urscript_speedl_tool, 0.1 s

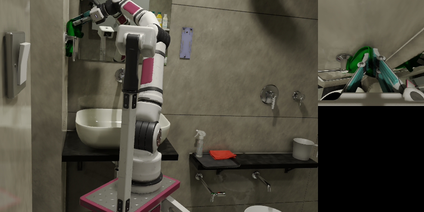R -408 -16 1592, -88 43 19, 1 -37 93, 7. Camera 1351, 2 23 97, 100 -8 0

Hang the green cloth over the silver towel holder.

speedl(in_tool([-0.090, -0.046, 0.063, -0.03, -0.20, -0.01]), a=5)
rq_move(246)
